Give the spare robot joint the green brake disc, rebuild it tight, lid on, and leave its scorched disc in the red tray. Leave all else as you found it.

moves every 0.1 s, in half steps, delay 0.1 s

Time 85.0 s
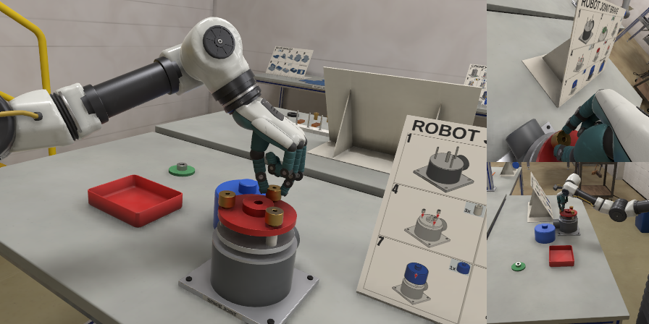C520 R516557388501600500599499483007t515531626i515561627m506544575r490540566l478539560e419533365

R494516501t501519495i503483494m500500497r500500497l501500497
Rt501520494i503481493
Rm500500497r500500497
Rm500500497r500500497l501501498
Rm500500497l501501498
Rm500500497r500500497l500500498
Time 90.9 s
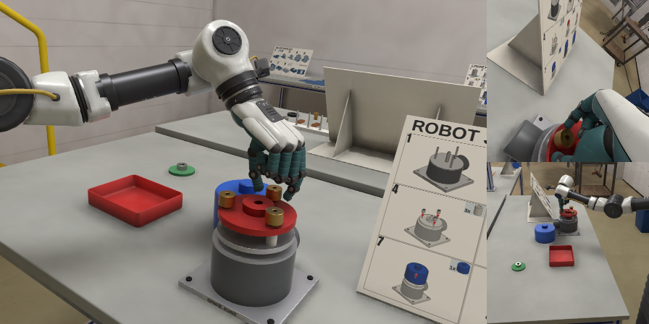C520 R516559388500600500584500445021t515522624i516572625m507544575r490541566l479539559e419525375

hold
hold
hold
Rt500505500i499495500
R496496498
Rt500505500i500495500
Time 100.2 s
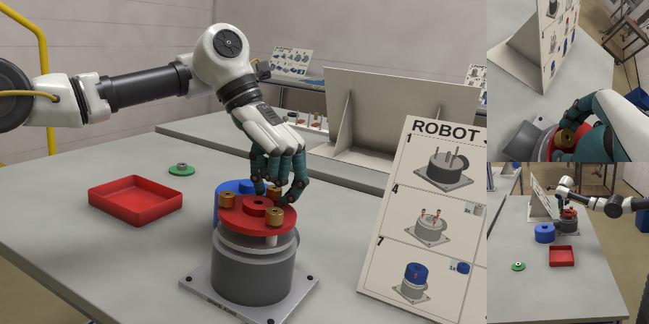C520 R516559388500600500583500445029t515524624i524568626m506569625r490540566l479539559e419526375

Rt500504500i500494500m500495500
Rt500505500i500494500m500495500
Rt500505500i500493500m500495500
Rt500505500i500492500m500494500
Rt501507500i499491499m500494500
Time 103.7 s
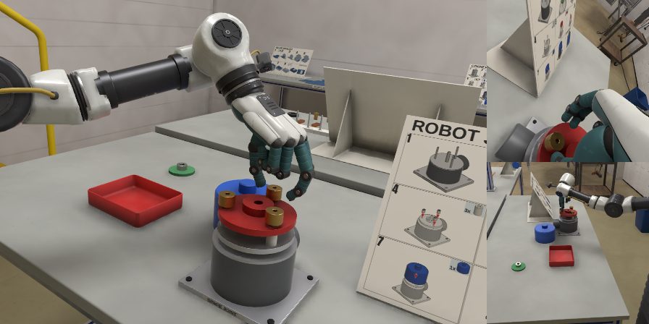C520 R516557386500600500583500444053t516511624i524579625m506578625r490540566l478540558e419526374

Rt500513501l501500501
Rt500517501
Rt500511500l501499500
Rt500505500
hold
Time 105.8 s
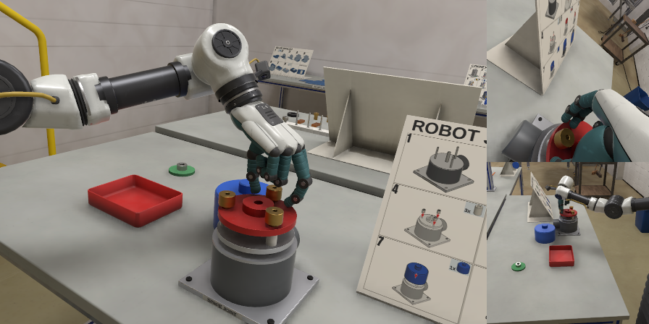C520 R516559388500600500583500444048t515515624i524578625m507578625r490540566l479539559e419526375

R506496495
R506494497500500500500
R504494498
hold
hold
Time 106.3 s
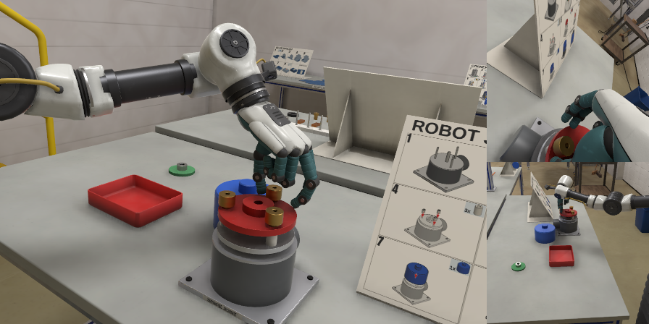C520 R519559387500600500583500444048t515516624i524578625m507578625r490540566l479539559e420521376

hold
hold
R496496498
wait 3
R496496498
R498496496
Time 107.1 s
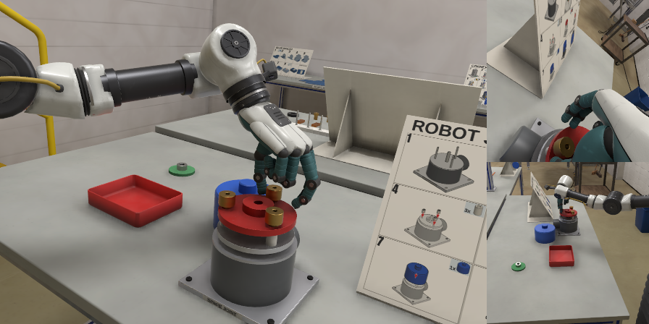C520 R519559387500600500583500444048t515516624i524578625m507578625r490540566l479539559e420521376

hold
R500494496
R498494496
hold
hold
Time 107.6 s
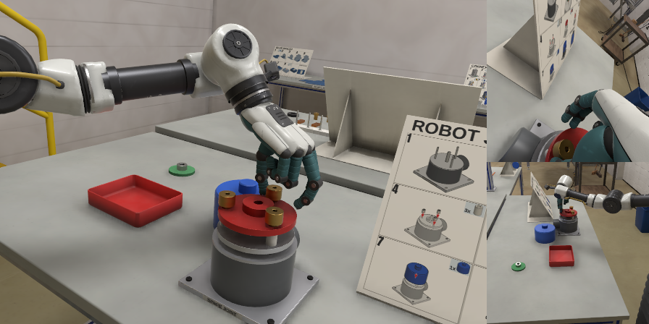C520 R520559387500600500583500444048t515515624i524578625m507578625r490540566l479539559e421519376

hold
Rt500502500
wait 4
R494496497
Rt500503499
hold
hold
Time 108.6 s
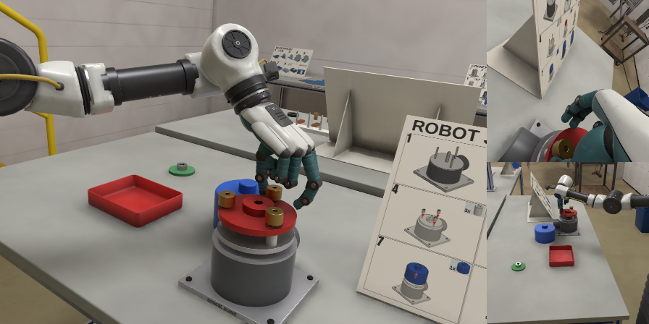C520 R520559386500600500583500444048t516515624i524578625m507578625r490540566l479539559e420520376

R496496496t499502500
hold
R497496494t498503500
hold
R497496494
hold
Rt498505500
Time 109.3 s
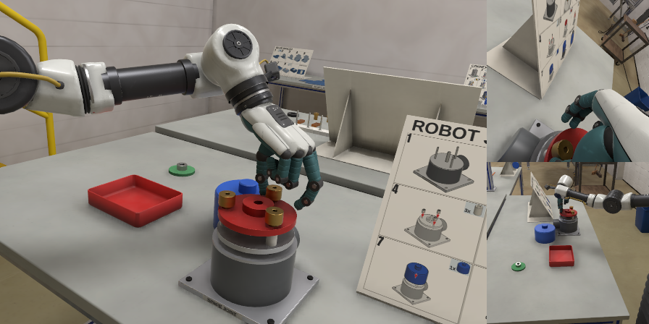C520 R520559386500600500583500444049t516514624i524578625m507578625r490540566l479539559e421519376

hold
hold
Rt498506500
hold
Rt498507499
hold
Rt497507499
Rt497508499
hold
R497496492
R499498490
R501498490t497509499
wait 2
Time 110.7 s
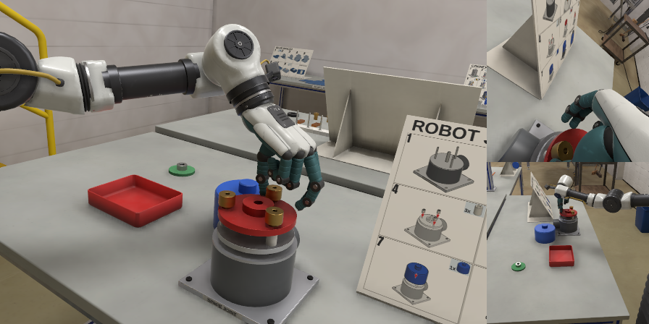C520 R520559386500600500583500444050t515513625i524578625m507578625r490540566l479539559e421518376

Rt498511499
Rt498512499
hold
Rt498513498
hold
Rt498514498
hold
Rt497515498
hold
Rt498516498
R493496493
R489496495t498517498
R486496497
R484496500
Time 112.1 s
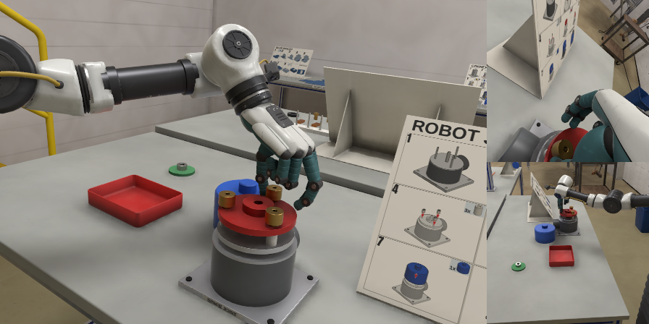C520 R520559386500600501583500444047t516516624i524578625m507578625r490540566l479539559e421520376

R482496500t497512498
R482496500t496509498
Rt495506499
Rt497503499
Rt499499500
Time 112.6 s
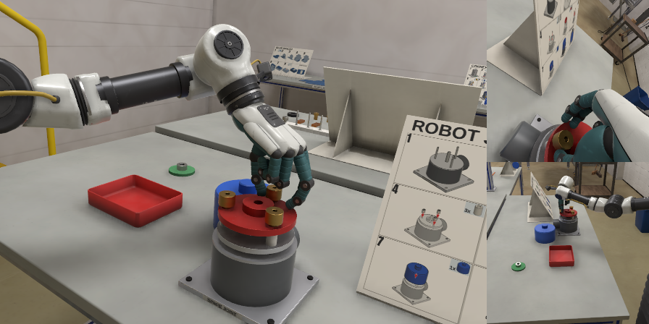C520 R517560387500600500583500444037t512526623i524578625m507578625r490540566l479539559e419526374

Rt501497500
Rt501495501
R494496501t503493501
Rt502493501
Rt502495501
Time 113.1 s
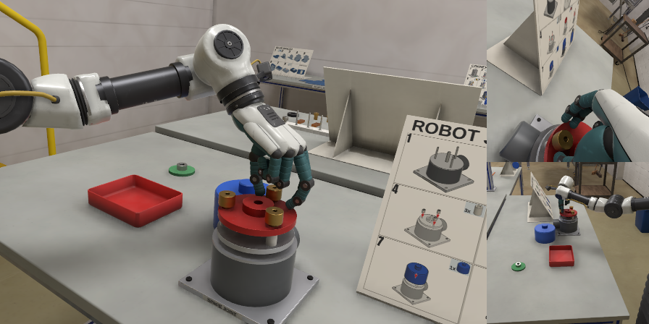C520 R517559387500600500583500444042t513521624i524578625m507578625r490540566l479539559e419526374

Rt501504500i500495500m500495500
Rt501505500
Rt500505500m500495500
Rt500504500i500496500m500495500
Rt500501500i499500500m500499500
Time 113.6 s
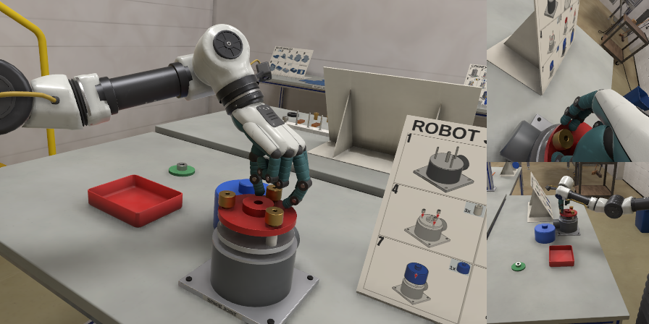C520 R517560387500600500583500444036t515522624i524573625m506573625r490540566l479539559e419526374

Rt500506499i499497500m500497499r500500499l500500499
Rt500501500i500499500m500499500r500500501l500501500
Rt501507499i500496500m500495499r500500499l500501499
Rt501513497i500494499m500493498r500500497l500500497
Rt501515496i499493499m500493498r500500497l501500497
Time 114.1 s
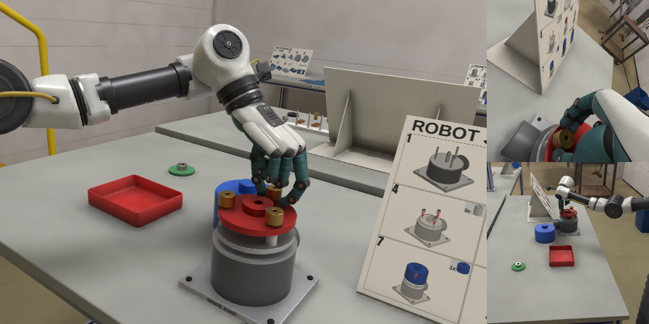C520 R517560387500600500583500444027t515526624i523569625m506568625r490540565l479540559e419526374

Rt500497500i500501500m500503501r500500501l500500501
Rt500494501r500500502l500500502
Rt501493501i501504501r500500502
Rr500500501l500500501
Rt500500501l500500501
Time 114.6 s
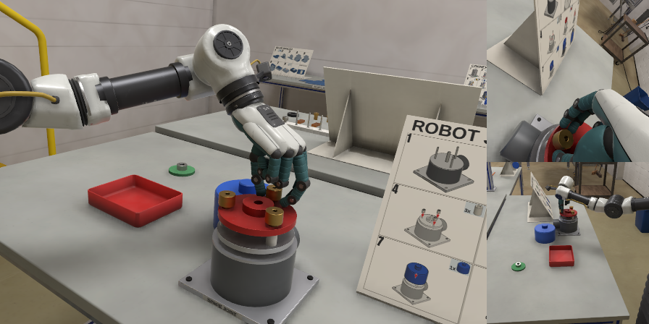C520 R517560387500600500583500444031t515523624i524569625m506569625r490540565l479539559e419526374

Rt500501500
Rt500502500
hold
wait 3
R498494500
hold
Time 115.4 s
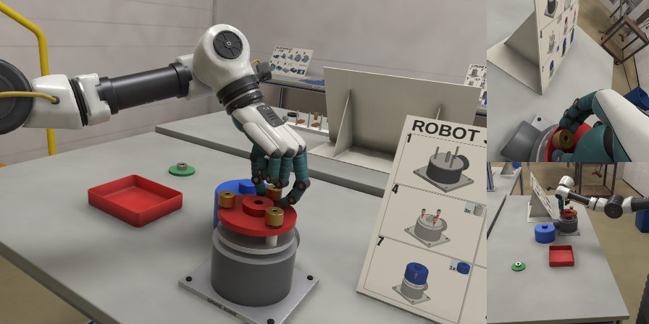C520 R517560387500600500583500444030t515524625i524569625m506569625r490540566l478539559e419526374

hold
hold
R498496498
R500494498
R500494498
R500494498
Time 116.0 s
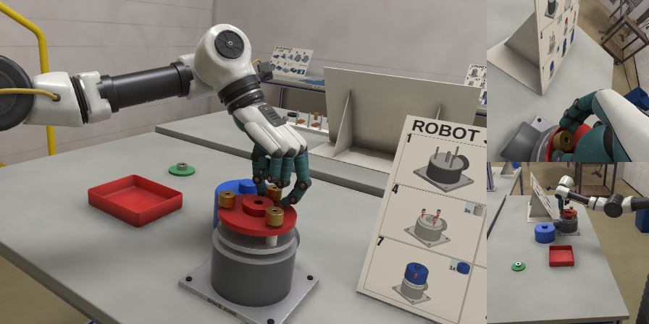C520 R517559387500600500583500444031t515524625i524569625m506569625r490540566l478539559e419525375

R502494496
Rt500503499
hold
Rt501505499
Rt501506499
hold
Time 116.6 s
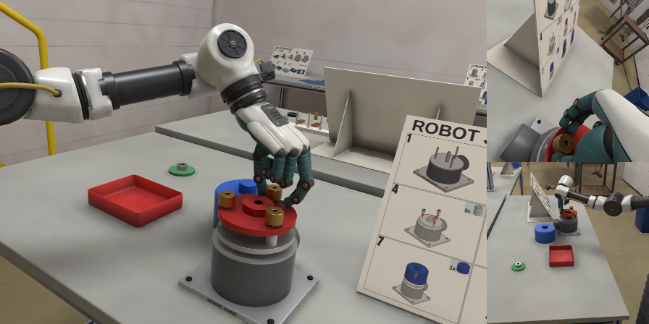C520 R518559387500600500583500444033t514522625i524569625m506569625r490540566l478539559e420523375

Rt501507499
Rt501508499
hold
Rt501509499
hold
Rt502509499
Rt502510498
R500494496
hold
R501494494t501511498
hold
R503494492t502512498
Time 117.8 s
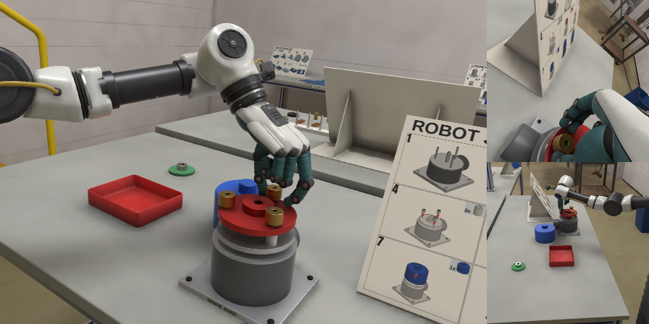C520 R518559387500600500583500445032t515522625i524569625m506569625r490540566l478539559e420523375

hold
Rt502513497
Rt502515497
hold
Rt502516497
Rt502517497
hold
Rt502518496
Rt502519496
hold
Rt502520495
hold
R503496492t503521495
hold
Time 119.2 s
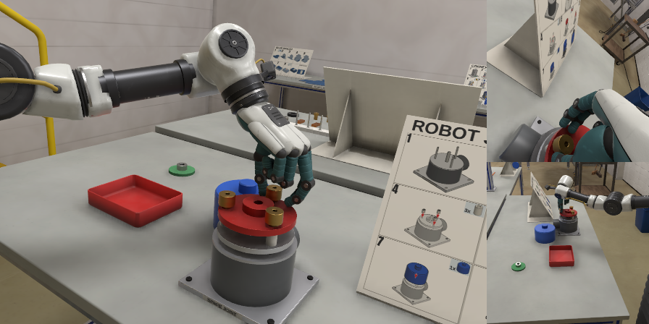C520 R518559387500600500583501445033t515522625i524569625m506569625r490540566l478539559e420522376

R505494489t503521495
Rt503522495
hold
Rt503523494
hold
Rt503524494
Rt503525493
hold
Rt503526493
hold
Rt503526493
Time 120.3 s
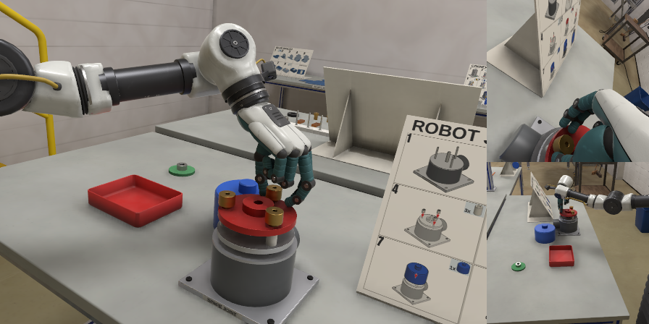C520 R518559387499600500583501445033t515522625i524569625m506569625r490540566l478539559e420521376

Rt503527492
R503494490
R499494492t503528492
R495494494
R494494497t503527492
R494494497
R494494497
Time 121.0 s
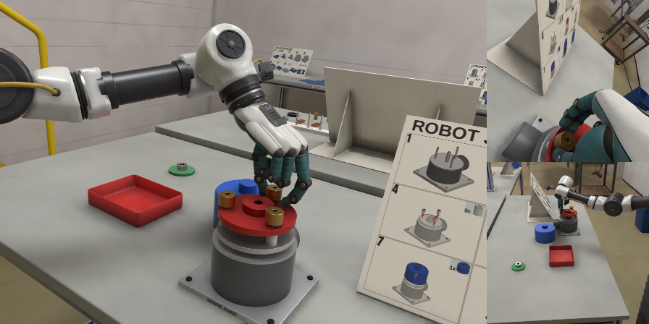C520 R517559388500600500583501445027t515527624i524569625m506569625r490540566l478539559e420523375

R494494497
R494492499t502519493
Rt502517494
R498490496t501514495
Rt501512496
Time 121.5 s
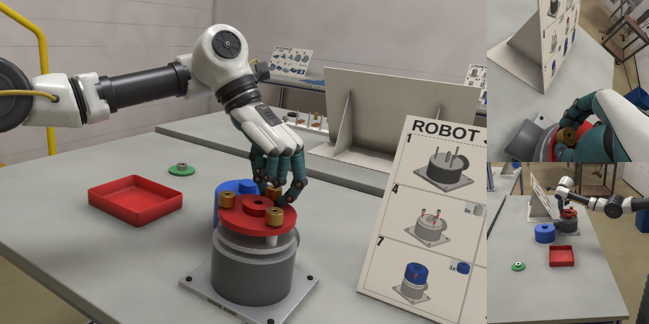C520 R516560388500600500583500445022t516533623i524569625m506569625r490540566l478539559e419526375

R497492494t501510497
Rt500509497
Rt500507498
Rt499506499
Rt499504499
Rt499503499
Rt499502499
Rt498501499
Rt498500500
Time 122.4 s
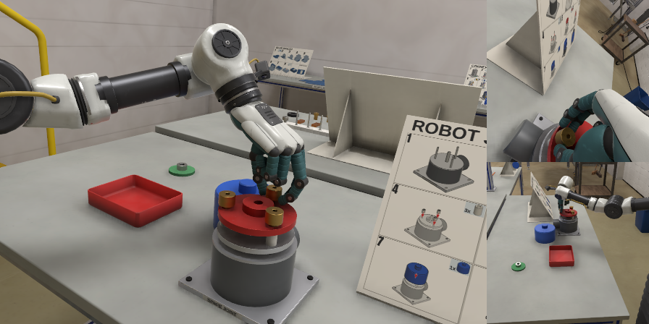C520 R516559388500600500583500444024t516530623i524569625m506569625r490540566l478539559e419526375

Rt498499500
R494494499t498499500
R492496501t498499500
R492496503t499498500
R492496503t500497501
Rt501497501
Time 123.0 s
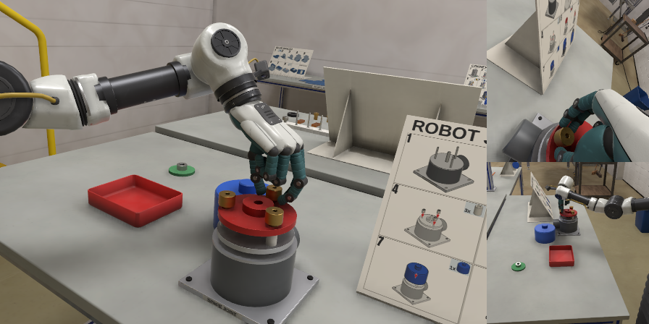C520 R516559388500600500583500444026t514528623i524569625m506569625r490540566l478539559e419527375

hold
Rt501499500
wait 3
R494496501
hold
R492498501
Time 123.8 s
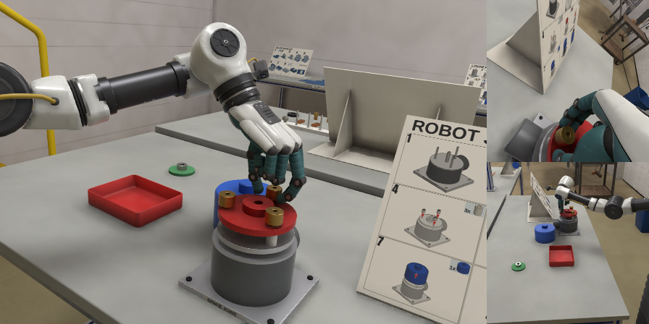C520 R515559388500600500583500444030t515525624i524569625m506569625r490540566l478539559e419527375

hold
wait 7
R494494501
R492494503i499499500
hold
R492496503
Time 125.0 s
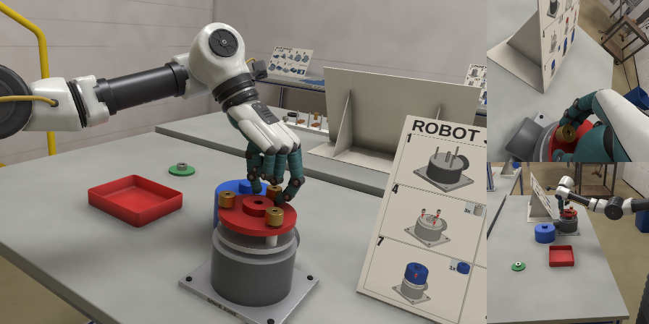C520 R515559389500600500583500444031t515525624i524570626m507570625r490540566l478539559e418528375

Rm500498500
R492496501i500497499
hold
Ri500496499m499496499
hold
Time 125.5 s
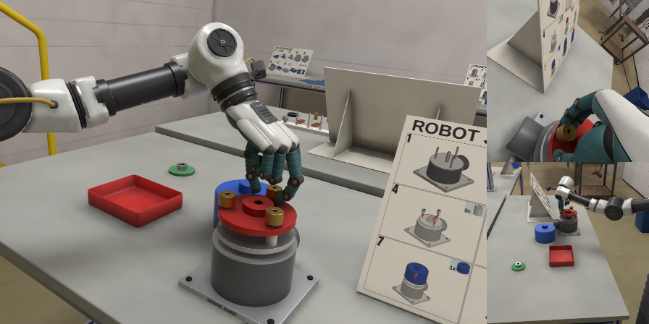C520 R514559389500600500583500444031t515525624i524571626m506571626r490540566l478539559e418528375

Ri500495499
Rm500495499
hold
Ri499494499
Rm500495498
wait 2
R496494500i499494499
R498494500m501495498
R498494500
R498494498i499495499
R498494498m500496499
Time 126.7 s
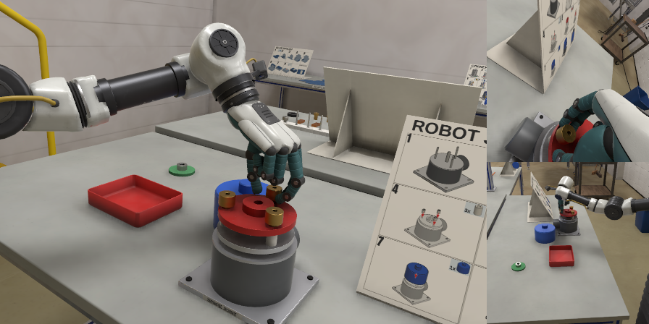C520 R515559389500600500583500444029t515525624i524568625m507569625r490540566l478539559e418528375

R498494498
hold
R496494500i499497500m500498500
Ri499498500m500499500
hold
Ri500499499m499500500
hold
Ri500500499
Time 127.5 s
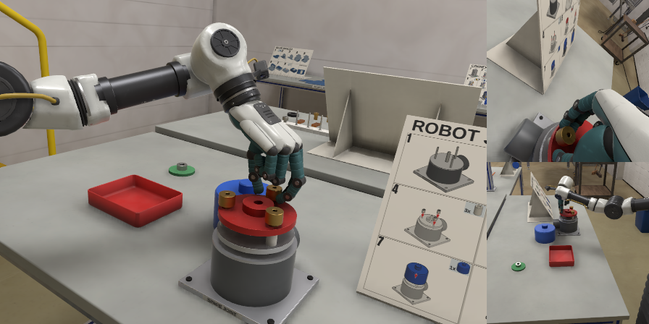C520 R516559389500600500583500444028t515525624i523567625m506568625r490540566l478539559e419527375

Rm500501500
Ri500501500m501500500
Rt500504499i500499500m500498499
Rt501509498i500497500m500496499r500500497l501500498
Rt501511498i500495500m500494499
Ri500496499r500500497l501500497
Rt500505499i500496499m500495499r500500497l501500497
Rt500506499i500495499m500494498r500500497
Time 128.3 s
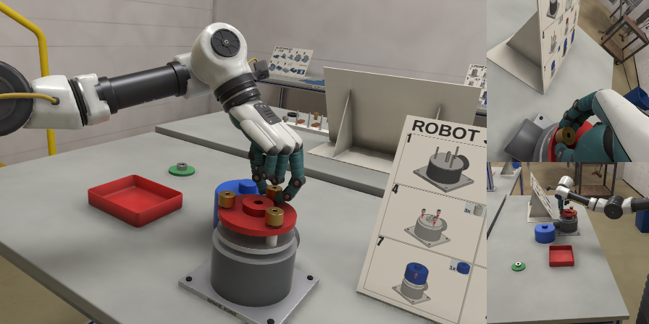C520 R516559388500600500583500444019t516533623i523566625m506566625r490540563l479539557e419527375

Rr500500497l500500498
Rt500505499r500500497l500500498
Rt500502500i499497500m500496499l500500498
Rt499500500i499498500m500497499r500501498l500501498
Rt500499500i499499499l500501499
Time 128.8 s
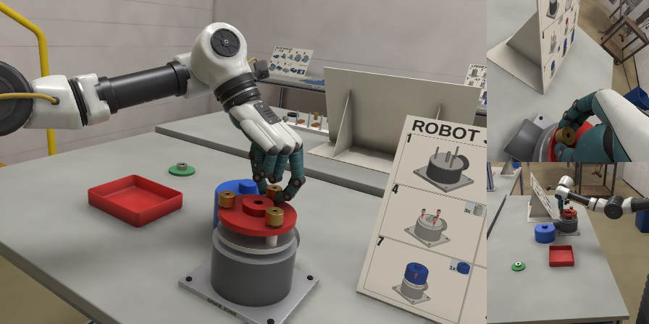C520 R516559388500600500583500444019t516532624i524566626m507566625r491540558l479540553e419527375

Rt500499500i500499499m500498499r499502500l500501501
Rt500499500r499501502l500500502
Rt499498500i500499500r500501503l500500502
Rm500498500r500500503l500499502
hold
Rt500497501i500499500m500499500r500499505l500499504
Rt500501500m500498499
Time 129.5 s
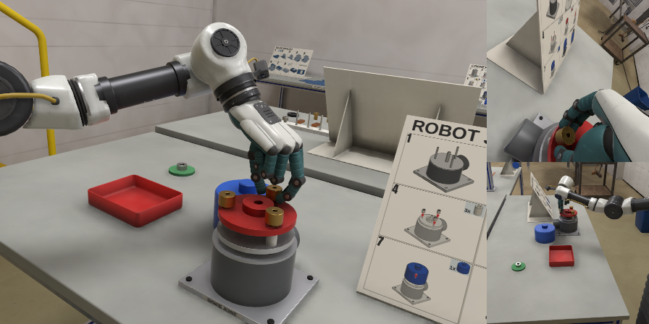C520 R516559388500600500583500444022t515530624i524567625m507567626r490541562l478540556e419527375

Rt501505499i500497499m500496498r500500502l501500502
Rt501511498i499495499m499494498r500500497l501501498
Rt501509498r500500497
Ri499495499r500500497
Rm500494498r500500497l500500498
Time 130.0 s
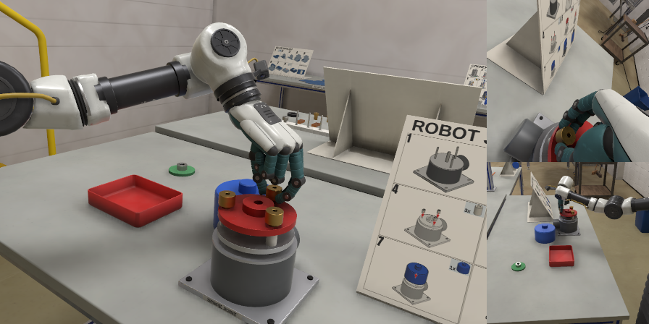C520 R516559389500600500583500444018t516533623i523566625m506566625r490541562l479540556e419527375

Rm500493498l500500498
Rt500506498r500500497l500500498
Rr500501497l500501498
Rm500494498l500501498
Rr500501498l500501498
Rr500501498l500501498
hold
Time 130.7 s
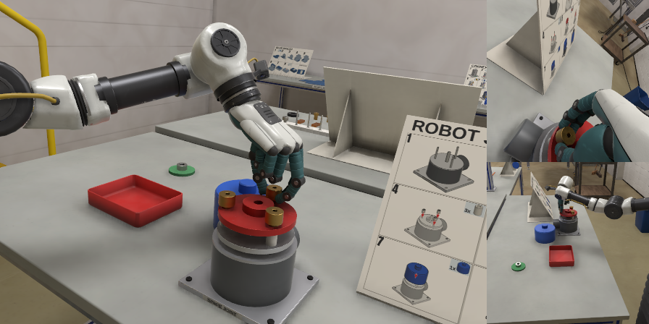C520 R516559388500600500583500444018t516533623i524566625m506566625r490541557l478541552e419527375

hold
Rt500513496i499492498m500491497r499501500
Rt501520493i499488497m500487495
hold
Rt501520492i498488496
Rm499486495
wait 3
R494496499500490500500
R494494499500480500500
R494494499500476500500
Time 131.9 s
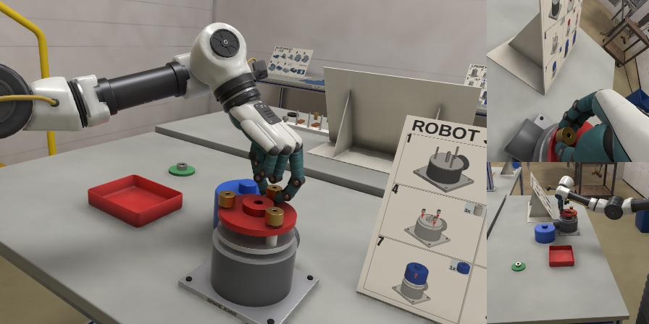C520 R516559389500600500585500448016t516534623i523565625m506565625r490543556l478542551e419527374

R496494498500476500500
R496496498500476500500
R496496498500474500500
R496496498500474500500t497520492i499487496m500489495r500501499
R496496498500476500500
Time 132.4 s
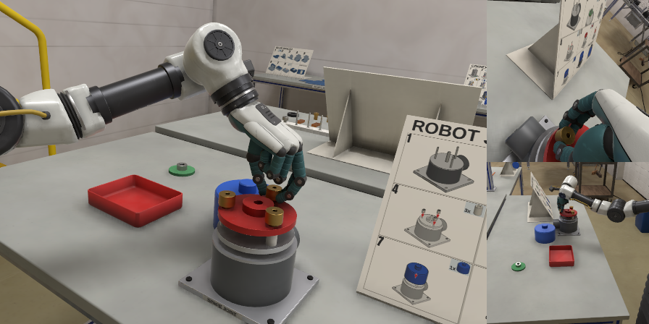C520 R515559388500600500594500467016t518534623i523566625m506564625r490543556l478542551e418533369

hold
R496496500500494500500
hold
hold
Rt496520492
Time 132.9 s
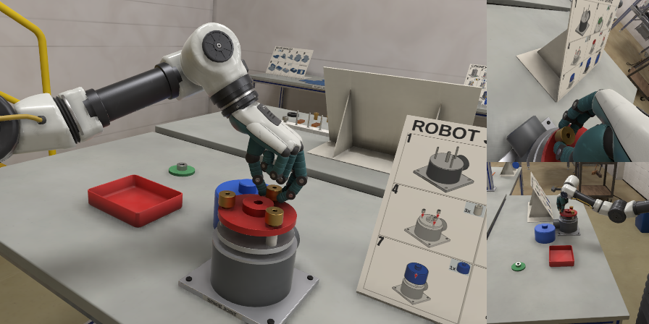C520 R515559388500600499597500474016t518534623i524565625m506564625r490543556l478542551e418534366

hold
hold
R496494498500488500500
R496494498500476500500
R496496498500468500500
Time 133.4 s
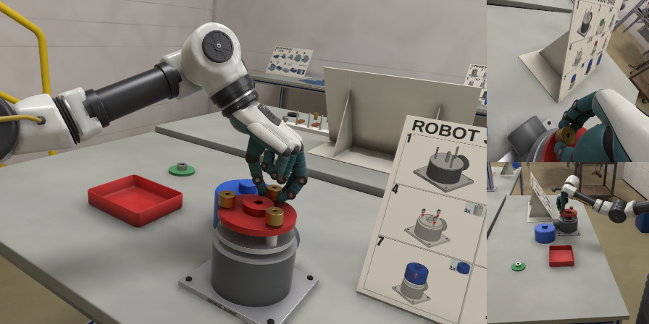C520 R515559388500600499598500479016t517534623i524565625m506564625r490543556l478542551e418535366

R496496498502468500500t496520492
R496496498502468500500
R496496498500470500500
R496496498500470500500
R498496496500470500500
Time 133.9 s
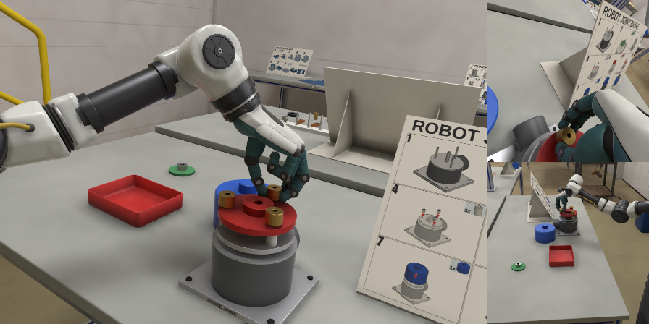C520 R515559388500600500600500506016t515534623i524565625m506565625r490543556l478542551e419537359

R498496496500470500500
R496496496500472500500
R496496496500482500500
R496496496500492500500
hold
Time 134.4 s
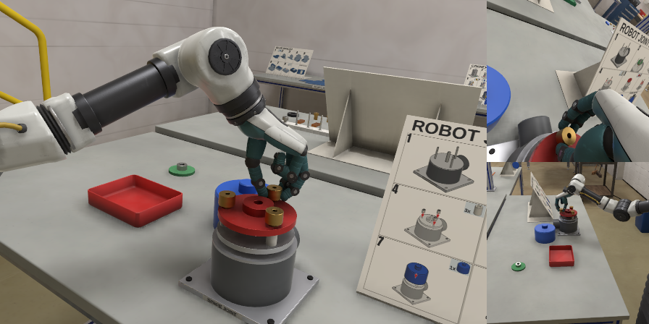C520 R515559388500600500596500526016t514534623i524564625m506565625r490543556l478542551e420536354

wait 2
Rt499510497i499495499m500493498
Rt501500500i500499500m500499500
Rt500498500i500502500m500502500
Rt500496500i500504500m500504500
Rt499491500i500508499m500507499r500499502l500499501
Rt500490501i499508500m500507500r501496504l501497503
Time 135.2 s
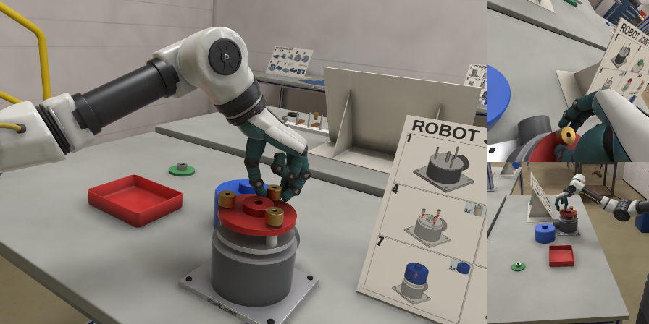C520 R515559388500600499596500527023t515530623i524568625m506568625r490543556l478542551e420536353

Ri499504500m500503500r500498505l500498505
Rr500499505l501500506
Rr500500505l501499505
Rr500500505l501499504
hold
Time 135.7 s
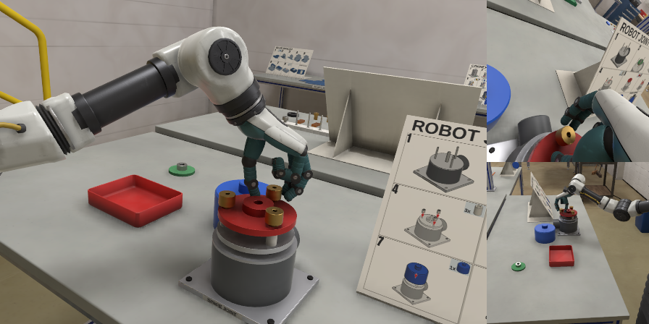C520 R515559388500600499596500526037t516522624i523573625m506573625r490540563l478539558e420536353

hold
R498496500500510500500
R498496500500522500500
R500496500500528500500
R500494500500530500500
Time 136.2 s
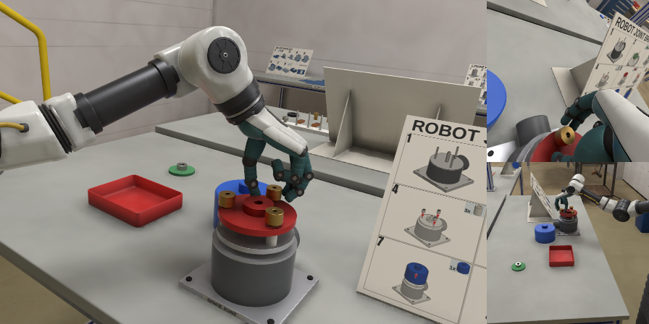C520 R515559388499600500599501517037t515521624i523573625m506573625r490541566l479539560e420536355

R498496500500530500500
R498494500500530498500
R498496500500528498500
R498496500500528500500
R498496500500528500500
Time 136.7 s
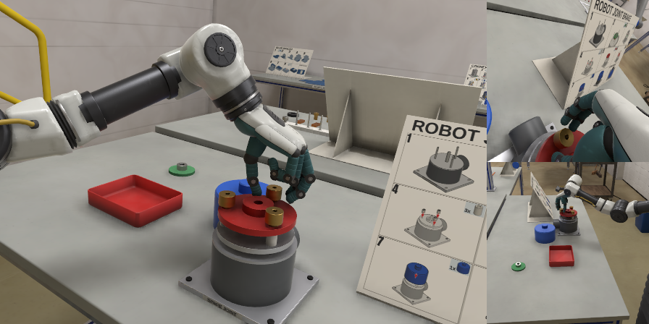C520 R516559388500600500600500492037t515521624i523573625m506573625r490541566l479539560e419536361

R498496500500528500500
R498496500500518500500
hold
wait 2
Rt500496501i500504502m500496498
Rt500486502i498515503m499483487
